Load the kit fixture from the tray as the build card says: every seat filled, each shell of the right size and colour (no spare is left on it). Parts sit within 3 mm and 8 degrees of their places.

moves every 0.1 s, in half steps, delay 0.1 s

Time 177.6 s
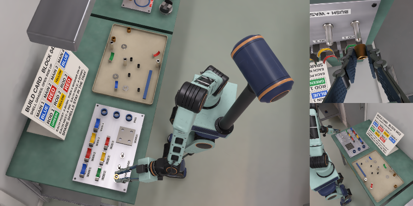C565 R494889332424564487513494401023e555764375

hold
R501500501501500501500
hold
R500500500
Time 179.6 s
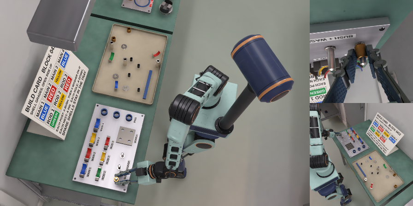C565 R494902332423563487513495401023e550775368

R501504499501498499513
hold
hold
hold
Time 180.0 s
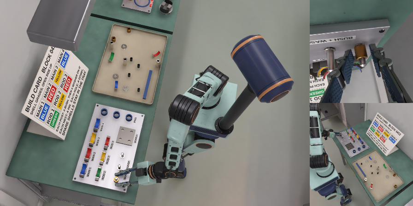C565 R494902331424564486514495401036e550775368

hold
R501484501
R501468501
R496450504
R490444510499500499500
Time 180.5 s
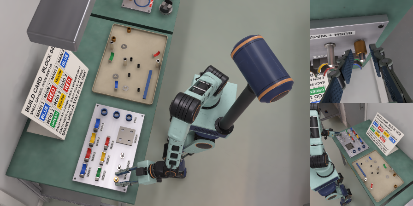C565 R494899332424563486514495401036e551772370

R480444528499502496500
R470454546500502494500
R459472567500502492500
R452488583500502489500
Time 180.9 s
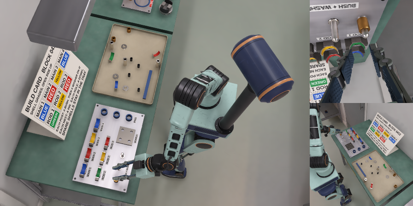C565 R491888337426565486513494401036e553762380

R448498593499502487500e486472558
R443502597499502487500e485478556
R446502594500500486500
R445498595500500486500
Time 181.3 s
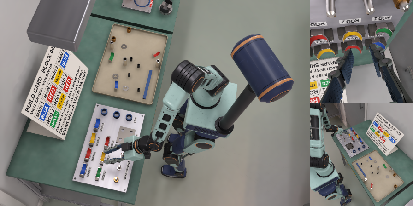C565 R480886356432572487511492401036e550756393

R449496600499502487500
R456500601499502487500
R459500601502502487500
R460498600502502487500
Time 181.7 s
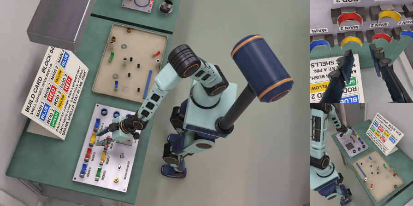C565 R469886378439578487510491401036e547752406

R460496603499502487500
R460498605499502487500
R462500607502502487500
R469502603502502487500
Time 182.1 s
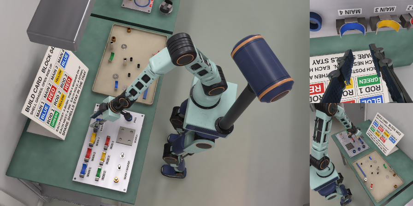C565 R460886401447584487507490401036e544752417

R474502603500504489500e483508525
R477504609500504489500e478512532
R477502609500502486500e476516526
R479498604500502486500
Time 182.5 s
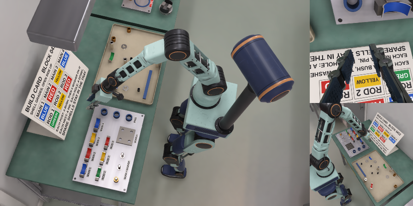C565 R454886423455589488505489401036e541754422

R486498606502502487500
R494502606500502489500
R501504613502502487500
R504504613502502487500
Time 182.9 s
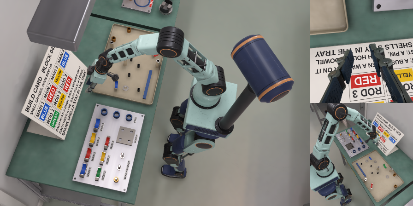C565 R452886446464593489503489401036e535758428

R505504612502502487500
R508506615500502489500
R514504612500502489500
R524500614502504487500
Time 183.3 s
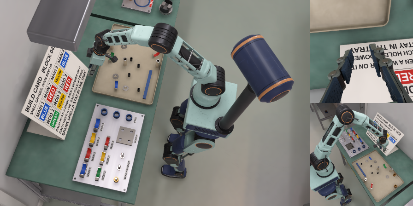C565 R453887471473596489500489401036e529764436

R528498612502504487500
R529500605502502487500e480534536
R534500604502502487500
R538498602502502487500
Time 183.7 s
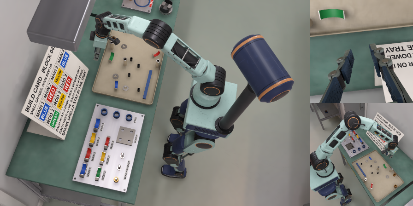C565 R459887495483598490497489401036e525771445

R544498600502502487500e484538538
R545502593502502487500
R547502588503502489500
R548502584502502490500
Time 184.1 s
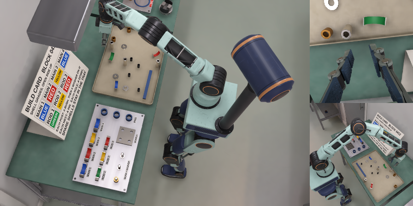C565 R468887516492599491495490401036e521779455

R544508566500502492500e494534531
R533518546502502493500
R515532524
R505544511501500499500
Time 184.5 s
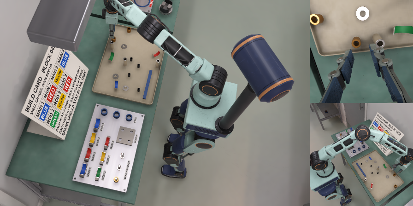C565 R477889531499600491493491401036e521786462

R501546504
R499536501
R500518500
R500506500
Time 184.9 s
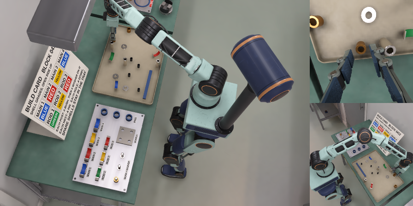C565 R478898532500600491493491401036e519791464

hold
hold
R500512500500500500496
R503524500
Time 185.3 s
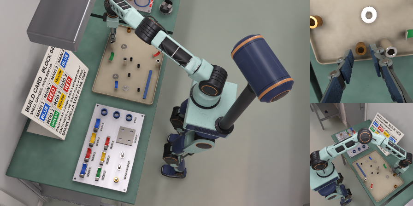C565 R478899532499600492493492401036e519792464

R501526501
R501522501
R501516501
R500510503
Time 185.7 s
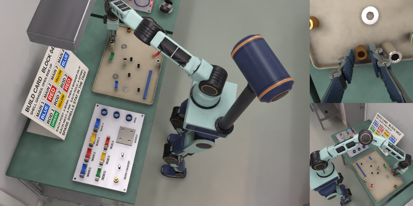C565 R479904532500600491493491401032e518794465

hold
R500502500
hold
hold
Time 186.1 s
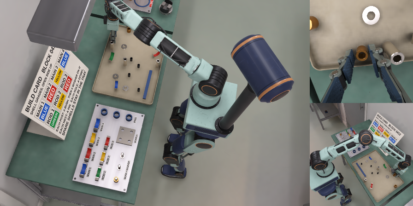C565 R479905533500600491493491401032e518795466

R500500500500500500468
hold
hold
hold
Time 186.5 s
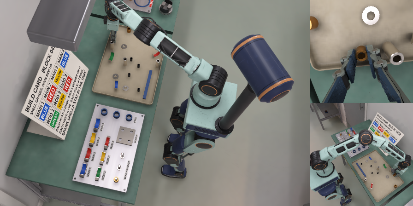C565 R479905533500600491493491401023e518795465

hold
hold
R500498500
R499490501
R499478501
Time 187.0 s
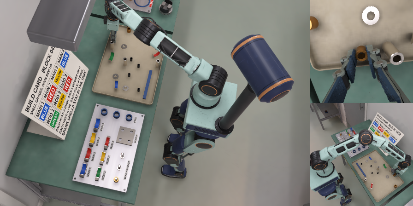C565 R479905533500600491493491401023e518795465

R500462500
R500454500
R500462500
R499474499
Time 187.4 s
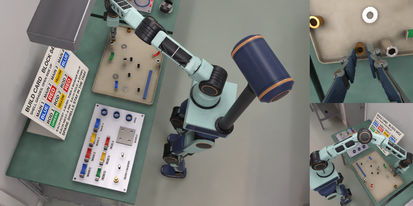C565 R478897533499600492493492401024e519792464

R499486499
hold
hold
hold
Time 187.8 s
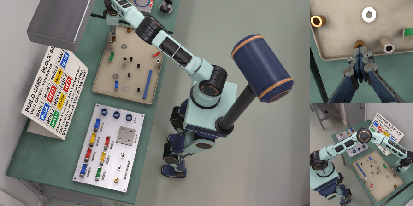C565 R478894533499600492493492401000e519790464

R500500500500500500540
R500500500500500500540
R500500500500500500540
R500500500500500500540
R500500500500500500540
R500500500500500500540
R500500500500500500539
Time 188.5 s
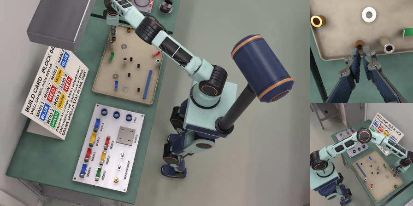C565 R478894533500600492493492401014e519790464

hold
hold
hold
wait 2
R501516501500500500490
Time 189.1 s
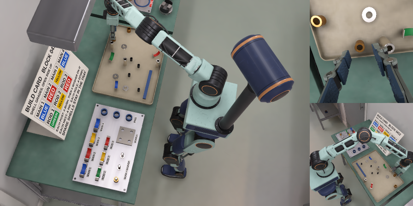C565 R478894533500600492493492401047e519790464

R503532503
R503536503e498514510
R501530504e500512511
R501526504
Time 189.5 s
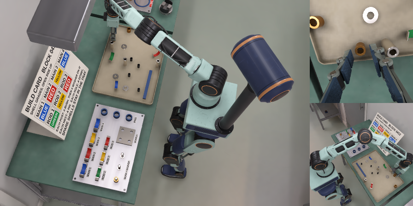C565 R479899533500600491493491401037e519792465

R500522503
R500516500
R500510500
R500506500
